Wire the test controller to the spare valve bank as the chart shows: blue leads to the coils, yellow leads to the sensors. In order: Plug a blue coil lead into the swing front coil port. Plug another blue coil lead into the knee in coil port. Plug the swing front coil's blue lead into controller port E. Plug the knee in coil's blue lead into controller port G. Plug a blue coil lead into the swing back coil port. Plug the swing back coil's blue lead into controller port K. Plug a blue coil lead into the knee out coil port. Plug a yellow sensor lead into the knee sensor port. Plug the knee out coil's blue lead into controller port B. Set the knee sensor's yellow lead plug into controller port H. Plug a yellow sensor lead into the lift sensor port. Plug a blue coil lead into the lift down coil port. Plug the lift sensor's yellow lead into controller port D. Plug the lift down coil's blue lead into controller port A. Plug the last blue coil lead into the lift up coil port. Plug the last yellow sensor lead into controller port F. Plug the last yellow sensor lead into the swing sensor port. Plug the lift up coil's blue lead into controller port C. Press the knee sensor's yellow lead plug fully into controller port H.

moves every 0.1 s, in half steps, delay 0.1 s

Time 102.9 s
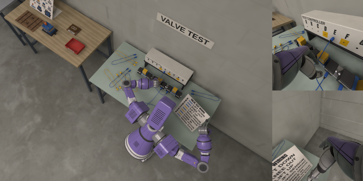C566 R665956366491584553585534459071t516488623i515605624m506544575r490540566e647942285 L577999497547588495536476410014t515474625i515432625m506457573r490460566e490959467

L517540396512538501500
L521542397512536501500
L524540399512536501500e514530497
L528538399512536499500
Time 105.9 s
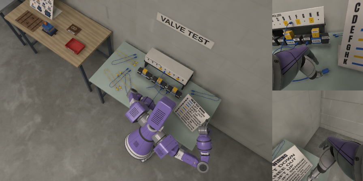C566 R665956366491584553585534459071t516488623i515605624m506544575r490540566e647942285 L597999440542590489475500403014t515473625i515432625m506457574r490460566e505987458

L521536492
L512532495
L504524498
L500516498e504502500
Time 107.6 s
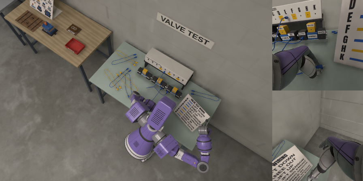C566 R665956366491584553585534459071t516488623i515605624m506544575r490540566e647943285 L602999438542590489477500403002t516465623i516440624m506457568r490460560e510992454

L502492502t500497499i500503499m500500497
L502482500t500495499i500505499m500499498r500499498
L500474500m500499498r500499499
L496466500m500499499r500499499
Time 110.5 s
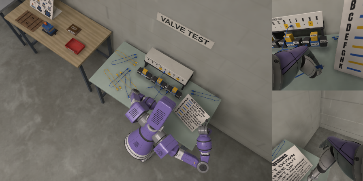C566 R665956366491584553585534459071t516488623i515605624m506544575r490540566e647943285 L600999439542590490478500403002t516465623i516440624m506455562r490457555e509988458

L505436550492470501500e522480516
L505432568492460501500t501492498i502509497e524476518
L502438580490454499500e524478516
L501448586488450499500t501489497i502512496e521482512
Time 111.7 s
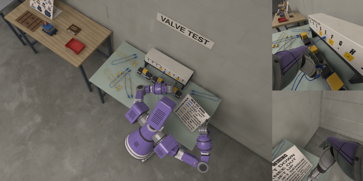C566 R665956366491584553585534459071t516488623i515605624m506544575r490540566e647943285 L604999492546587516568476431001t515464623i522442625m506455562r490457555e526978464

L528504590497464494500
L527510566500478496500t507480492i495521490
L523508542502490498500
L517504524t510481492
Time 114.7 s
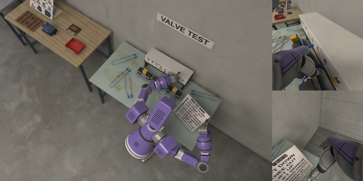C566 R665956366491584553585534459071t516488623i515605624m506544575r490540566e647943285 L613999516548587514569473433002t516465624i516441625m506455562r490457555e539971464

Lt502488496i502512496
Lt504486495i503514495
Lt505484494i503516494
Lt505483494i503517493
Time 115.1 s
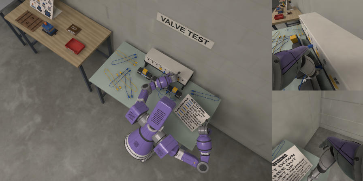C566 R665956366491584553585534459071t516488623i515605624m506544575r490540566e647943285 L614999517548587514569473433000t514464623i516442624m506455562r490457555e540971464

Lt505481493i502518492
hold
Li504519492
hold
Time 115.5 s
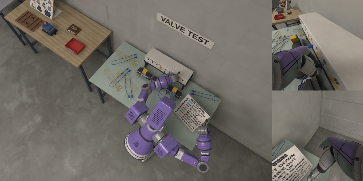C566 R665956366491584553585534459071t516488623i515605624m506544575r490540566e647943285 L614999517548587514569473433000t516463623i516442624m506455562r490457555e540971464

L502500500
hold
hold
hold
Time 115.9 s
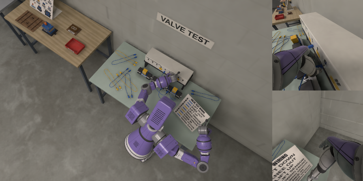C566 R665956366491584553585534459071t516488623i515605624m506544575r490540566e647943285 L613999517547587514570473434000t517463624i522442625m506455562r490457555e539971464

L503498494t503481493i498521490
L501498490
L499498488
L497498486
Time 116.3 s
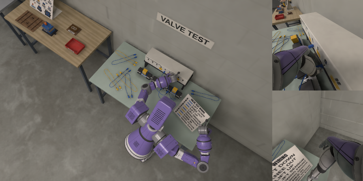C566 R665956366491584553585534459071t516488623i515605624m506544575r490540566e647943285 L613999517548587514570473434000t519463624i522441625m506455562r490457555e539971465

L497496488
L495500494500502500500t503483493i498519492
L498500498t504490496i496512495
Lt504492497i496509496
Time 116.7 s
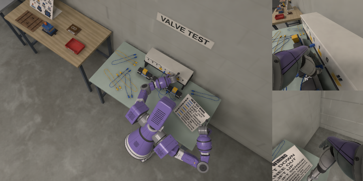C566 R665956365491584553585534459071t516488623i515605624m506544575r490540566e647943285 L612999514548587514569473433001t516464624i521441625m506455562r490457555e537972465

Li498509497
Lt502490497i500508498
hold
hold
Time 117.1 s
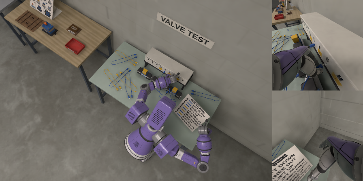C566 R665956366491584553585534459071t516488623i515605624m506544575r490540566e647943285 L612999514548587514569473433002t519465624i516441625m506455562r490457555e537972465

Lt499491498i501509497
hold
hold
hold
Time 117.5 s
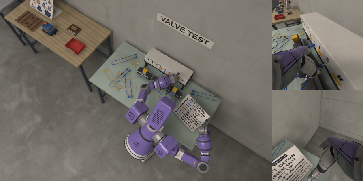C566 R665956366491584553585534459071t516488623i515605624m506544575r490540566e647943285 L612999514548587514569473433002t518465624i516440625m506455562r490457555e537972465

hold
hold
hold
L503498506484500516500
L505494512471502527500
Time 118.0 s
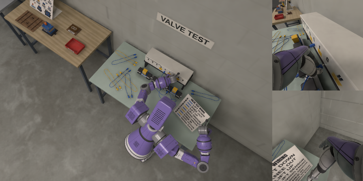C566 R665956366491584553585534459071t516488623i515605624m506544575r490540566e647943285 L612999514548587514569473433002t518465625i516440625m506455562r490457555e537972465

L509492511474502523500t500490496i502511496
L507496507485500514500t499488495i502513495
L505496508495500507500t499490496i502511496
L505498508t499491497i501509497
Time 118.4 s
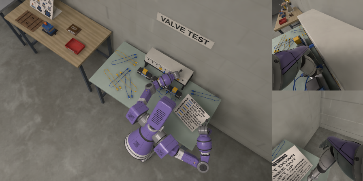C566 R665956366491584553585534459071t516488623i515605624m506544575r490540566e647943285 L613999516535594498572472437002t517465624i516441625m506455562r490457555e549964463

L505500508
L505500506
L504500504
L504500504
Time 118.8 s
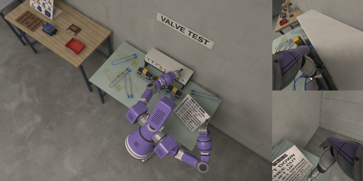C566 R665956366491584553585534459071t516488623i515605624m506544575r490540566e647943285 L613999517534594498573472437002t516465624i516441625m506455562r490457555e552962463

Lt501490497i501510496
Lt502487496i502513495
Lt502485495i502515494
Lt502483494i503517494
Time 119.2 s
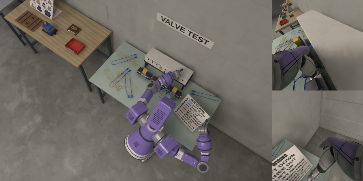C566 R665956366491584553585534459071t516488623i515605624m506544575r490540566e647943285 L614999518533594498573473437002t516465624i516441625m506455562r490457555e552962462

Lt502481493i503519492
Lt503479492i504521491
hold
hold
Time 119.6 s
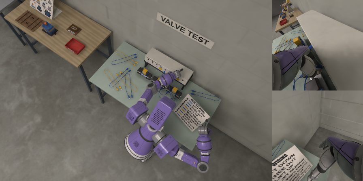C566 R665956366491584553585534459071t516488623i515605624m506544575r490540566e647943285 L614999518533594498573473437001t516464624i516441625m506455562r490457555e552962462

hold
hold
hold
hold
hold
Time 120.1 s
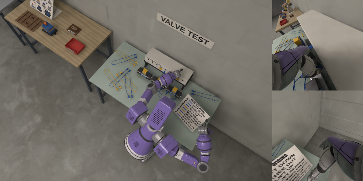C566 R665956366491584553585534459071t516488623i515605624m506544575r490540566e647943285 L613999518533594498573473437001t516464624i518441625m506455562r490457555e552962462

L504500502496488502500
L506500501494478503500t504475490i503526488
L506500499494478503500t505474489i503527487
L504500500496484502500
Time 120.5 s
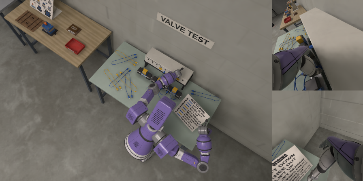C566 R665956366491584553585534459071t516488623i515605624m506544575r490540566e647943285 L614999518532595498579472445001t515464624i516441625m506455562r490457555e556959461

Lt506474488
hold
L502502502
L504500504500498500500
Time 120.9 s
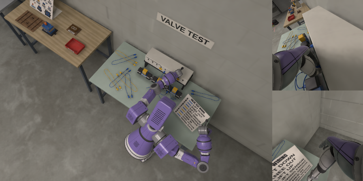C566 R665956366491584553585534459071t516488623i515605624m506544575r490540566e647943285 L614999517532595499582472450001t515464624i516441625m506455562r490457555e560957459

L506500503500496500500
L507500505502496500500
L509502507502496500500
L511502509500496500500
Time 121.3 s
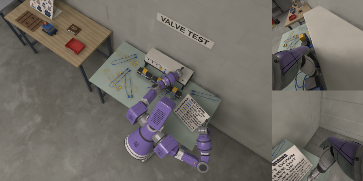C566 R665956365491584553585534459071t516488623i515605624m506544575r490540566e647943285 L615999518531595500583473452000t514463623i516441625m506455562r490457555e562955458

L511502509
L511500509
L511500509502500498500
hold
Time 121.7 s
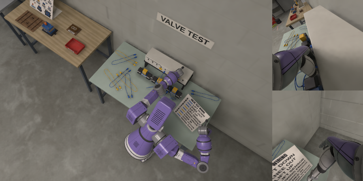C566 R665956365491584553585534459071t516488623i515605624m506544575r490540566e647943285 L615999519531595499584473453000t513463623i516440625m506455562r490457555e568950454

Lt509476489
hold
hold
hold
hold
hold
Lt510476490
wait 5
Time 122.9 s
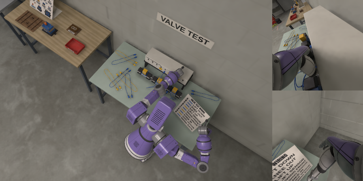C566 R665956365491584553585534459071t516488623i515605624m506544575r490540566e647943285 L615999519531595500584473454000t513463623i516440625m506455562r490457555e570948453

hold
Lt511475489
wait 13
Lt512475489
hold
hold
hold
hold
hold
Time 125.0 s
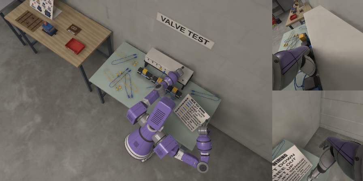C566 R665956365491584553585534459071t516488623i515605624m506544575r490540566e647943285 L615999519531595500584473453000t515463623i516440625m506455562r490457555e569948453

hold
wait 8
L504500504
L498500500t508481493i504521491
L496502500t503494498i501508498
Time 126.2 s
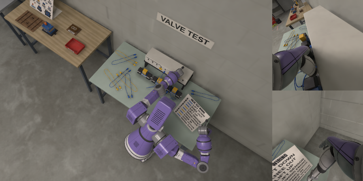C566 R665956365491584553585534459071t516488623i515605624m506544575r490540566e647943285 L615999519531595500584473453000t516463624i516440625m506455562r490457555e569949454

L496502502t499500500i499499500
L496498500t499501500i499498500
L496494496i500498500
L486484485500502498500t500501500i500498500
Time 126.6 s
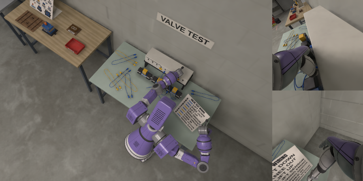C566 R665956366491584553585534459071t516488623i515605624m506544575r490540566e647943285 L615999519531595500584472453004t515465624i515439625m506455562r490457555e564954457

L477472474502504498500t500507500i500494500m500500502r500501502
L464472464504510496500t500508500i500494500r500501505
L455474456503516494500i500496500m500501507r500503506e405544534
L447476451503518492500i499500500m500500506r500502506e399538531
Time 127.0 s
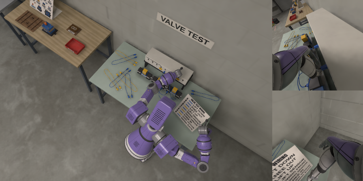C566 R665956366491584553585534459071t516488623i515605624m506544575r490540566e647943285 L611999514533594501582472450011t515471624i516433625m506455564r490458557e552961463

L442482444505524487500m500500506r500501505e384526528
L430492431506534483500m500499503r500500504e358512527
L422506424504540481500m500500502e343502519
L418514424502542480500m500500502e339496503
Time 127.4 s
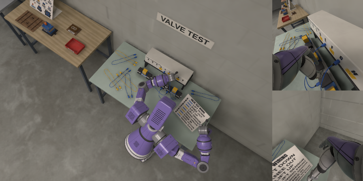C566 R665956366491584553585534459071t516488623i515605624m506544575r490540566e647943285 L599997502541591499569468435014t515473624i515433625m506456571r490460564e527967469

L418526426500542478500r500500501e338486489
L418528430500540478500m500500502e339468477
L427532435498536480500
L442526448498530484500
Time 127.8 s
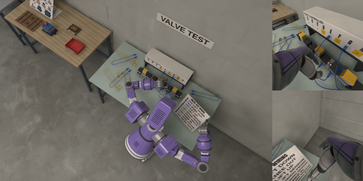C566 R665956366491584553585534459071t516488623i515605624m506544575r490540566e647943285 L583999487553584488542462418014t515473624i515433625m506456573r490460566e494964467

L462522464497522488500m500501501
L475516476497514492500
L487510489498508496500
L494504497
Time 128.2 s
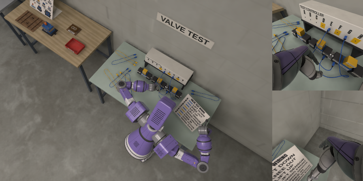C566 R665956366491584553585534459071t516488623i515605624m506544575r490540566e647943285 L574999478558579478524458412014t515473624i515433625m506457574r490460566e477952463

hold
hold
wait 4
B500499501
B499498502
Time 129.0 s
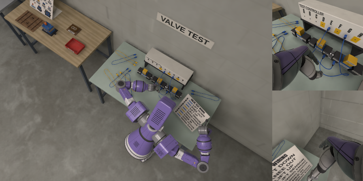C566 R665956366491584553585534459071t516488623i515605624m506544575r490540566e647943285 L573999477558578477523458412013t515473624i515433625m506457574r490460566e476951462

B498496504
B497493507
B497491510
B496489512
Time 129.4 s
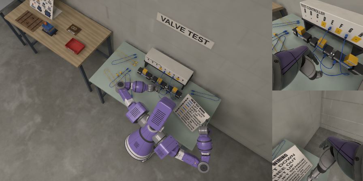C566 R665956366490584553585534461071t516488623i515605624m506544575r490540566e648943284 L572999476558578478524457413013t515473624i515433625m506457574r490460566e475951460

B495486514
B495484516
B494483519
B494481521
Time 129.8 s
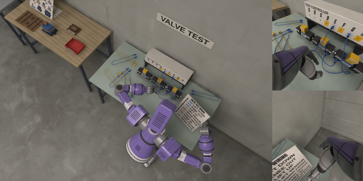C566 R667956365488584552587534464071t516488623i515605624m506544575r490540566e653943283 L569999471559578480528458414013t515473624i515433625m506457574r490460566e473951452

B493478523
B492476525
B491474527
B491472529
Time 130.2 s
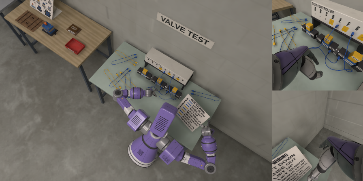C566 R670956365484585551589534471071t516488623i515605624m506544575r490540566e661943282 L564999464560578485534457416013t515473624i515433625m506457574r490460566e470951438

B491471531
B490469533
B489469534
B489467535
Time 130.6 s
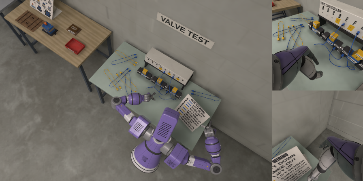C566 R673956365480584550592534479071t516488623i515605624m506544575r490540566e672943282 L559999453561578490541457420013t515473624i515433625m506457574r490460566e468951420

B489465537
B488463538
B488462540
B488461541
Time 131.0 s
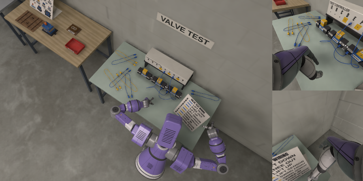C566 R677956365475585547593534489071t516488623i515605624m506544575r490540566e684943282 L554999440562578497550457425013t515473624i515433625m506457574r490460566e467951398

B488461541
B487459543
B487458544
B486458544
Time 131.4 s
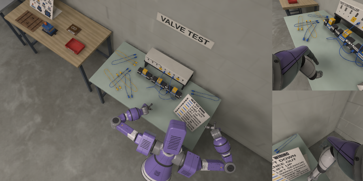C566 R681956365469585543594534501071t516488623i515605624m506544575r490540566e699943284 L550999425562578505559457431013t515473624i515433625m506457574r490460566e469951373

B487459544
B487458545
B487457546
B486457544
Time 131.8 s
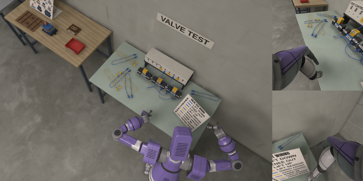C566 R686956367464585539593534513071t516488623i515605624m506544575r490540566e714943289 L548999409561578513567457440013t515473624i515433625m506457574r490460566e474951346

B486457545
B487458544
B487458545
B487459543
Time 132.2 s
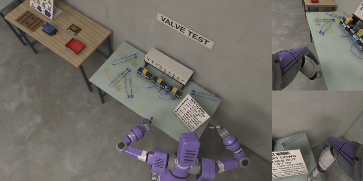C566 R691956368459584534591534525071t516488623i515605624m506544575r490540566e728943295 L548999392559578521575458449013t515473624i515433625m507457574r490460566e483951320

B487459544
B487459543
B487460542
B487461541
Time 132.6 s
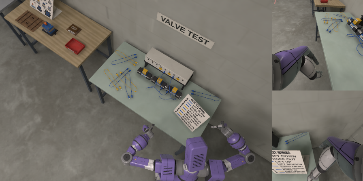C566 R695956370455584529587534536071t516488623i515605624m506544575r490540566e741943303 L550999376556578528581458459013t515473624i515433625m506457574r490460566e495951297

B488462540
B488463539
B489464537
B489466535
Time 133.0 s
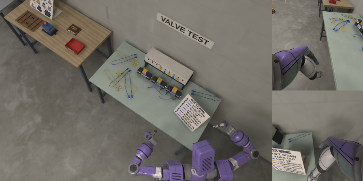C566 R698956373452584523582534546071t516488623i515605624m506544575r490540566e753943311 L554999362552578534585458468013t515473624i515433625m506457574r490460566e509951276

B489467535
B490470532
B491471531
B491473529
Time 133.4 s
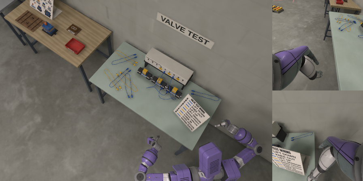C566 R701956375450584518577534554071t516488623i515605624m506544575r490540566e761943319 L559999350548578539588458477013t515473624i515433625m506457574r490460566e522951260

B491474527
B492476525
B493478523
B493481521
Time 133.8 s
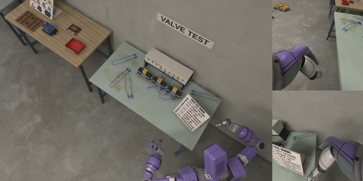C566 R703956378448584514572534560071t516488623i515605624m506544575r490540566e768943327 L563999342545578543589458484013t515473624i515433625m507457574r490460566e534951248

B494482519
B495484517
B495486515
B496489512
